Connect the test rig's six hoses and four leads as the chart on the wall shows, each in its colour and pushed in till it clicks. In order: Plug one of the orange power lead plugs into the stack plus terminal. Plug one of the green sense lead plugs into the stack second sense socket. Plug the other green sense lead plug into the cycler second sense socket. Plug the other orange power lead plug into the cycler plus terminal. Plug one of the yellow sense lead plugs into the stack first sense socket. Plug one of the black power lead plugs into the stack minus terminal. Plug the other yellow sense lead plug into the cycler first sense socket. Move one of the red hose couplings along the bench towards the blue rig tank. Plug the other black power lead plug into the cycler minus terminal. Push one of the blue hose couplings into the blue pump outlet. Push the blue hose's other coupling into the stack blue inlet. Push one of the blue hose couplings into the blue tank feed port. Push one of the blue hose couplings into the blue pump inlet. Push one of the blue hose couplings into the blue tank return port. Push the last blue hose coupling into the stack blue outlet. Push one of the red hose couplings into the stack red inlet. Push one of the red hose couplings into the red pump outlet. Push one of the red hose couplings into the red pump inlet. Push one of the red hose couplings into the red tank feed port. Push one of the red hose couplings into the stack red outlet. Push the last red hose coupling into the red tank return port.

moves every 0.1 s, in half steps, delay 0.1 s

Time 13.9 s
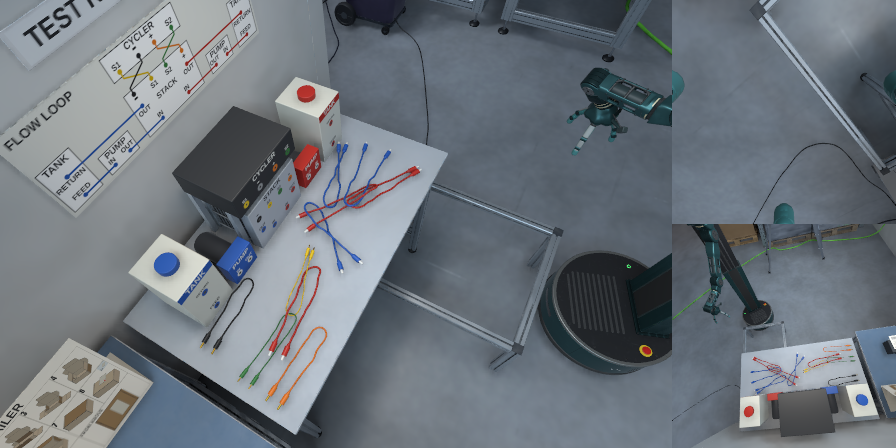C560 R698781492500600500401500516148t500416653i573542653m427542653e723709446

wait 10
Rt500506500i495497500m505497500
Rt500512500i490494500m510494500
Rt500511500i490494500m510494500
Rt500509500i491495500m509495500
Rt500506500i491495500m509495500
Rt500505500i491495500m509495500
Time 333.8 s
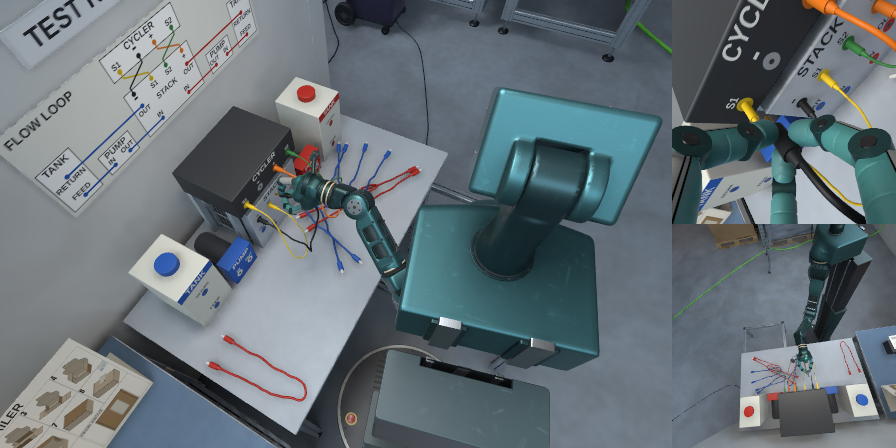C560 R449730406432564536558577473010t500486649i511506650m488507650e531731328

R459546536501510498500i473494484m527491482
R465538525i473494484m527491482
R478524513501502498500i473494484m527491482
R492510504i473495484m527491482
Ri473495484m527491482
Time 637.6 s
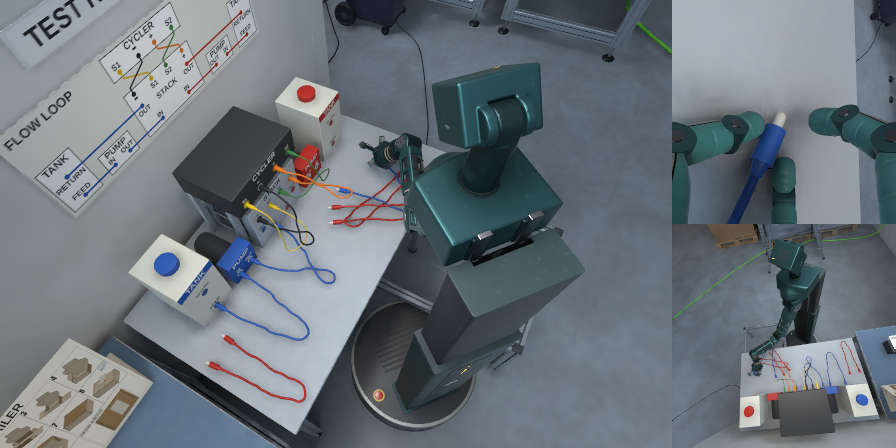C560 R523802499493572569582465545039t500474652i525515652m476514652e544758401

R500454500t500499500
R500452500t500501500
R500460500t500502499
R499470502
R499484502
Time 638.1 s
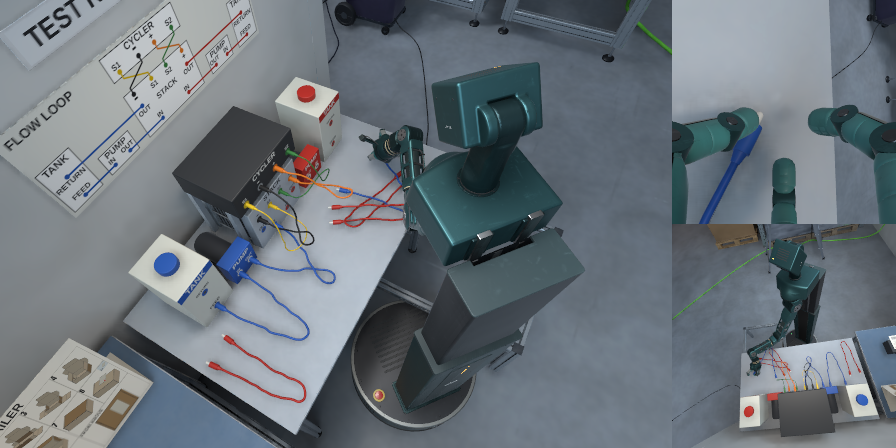C560 R523792499493572569582465545041t500471653i525514653m476514652e544757402

hold
hold
R495496473486504508500i499499500m501499500
R489492445473510516500t500506500i494497500m504498500
R486490418459514525500t500510500i491495500
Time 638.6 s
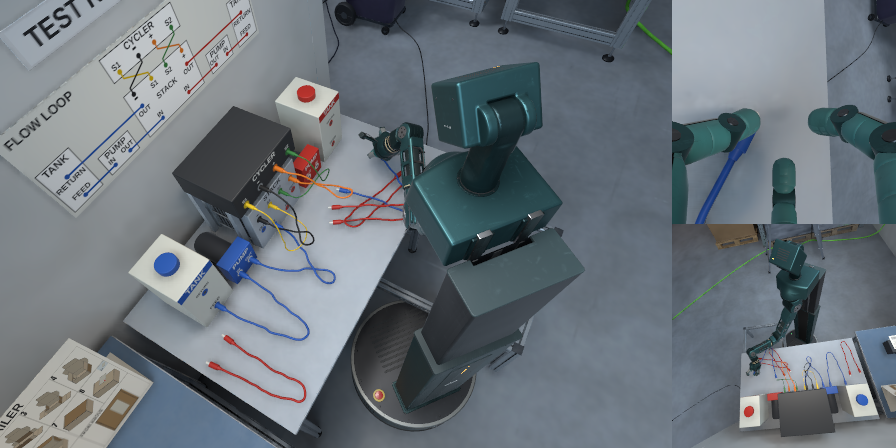C560 R522790497492574566583469545040t500471652i525514653m476514652e544757403

R481490401450516531500t500504500i495497500m504497500
R481490391447518534500t500505500i495497500m504497500
R482490389446518536500m504497500
R482492389447518538500t500503499i496498498m503498498
R482492389449518541500t500510496i486492493m513493494
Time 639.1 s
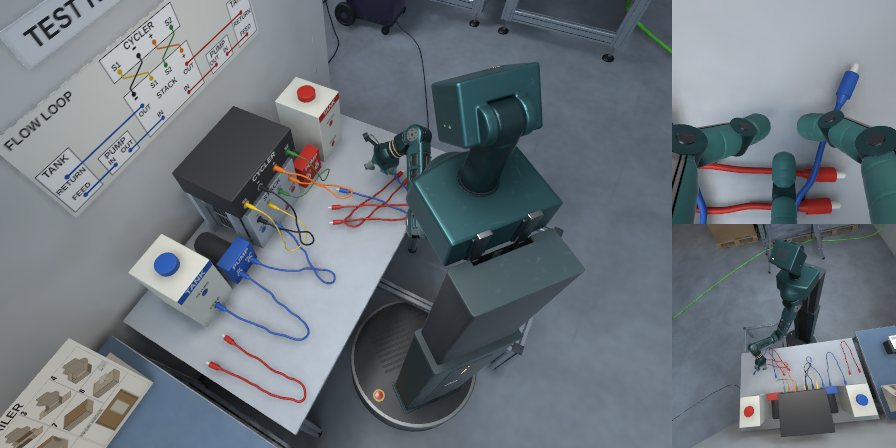C560 R517788471477592533593510536024t500480652i517510653m482511653e546760397

R482494389451518541500t500502500i497498499m503498499
R483494396454516538500t500506498i493496497m508496497
R485496413462514533500t500495502i507504503m495503503
R489498438474510524500
R493500467486506514500i507504503
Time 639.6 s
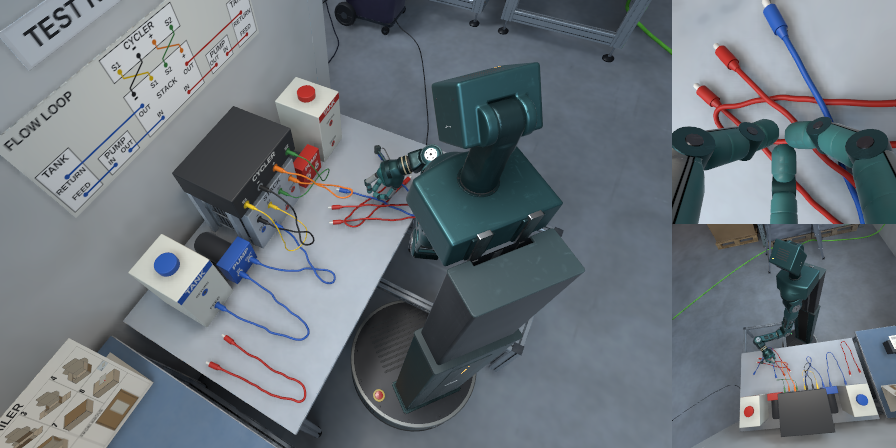C560 R512786443449586501586551510008t500486650i509505649m490506649e548766382

R497500490
hold
R500500500
R498502499
R484514503500498500500
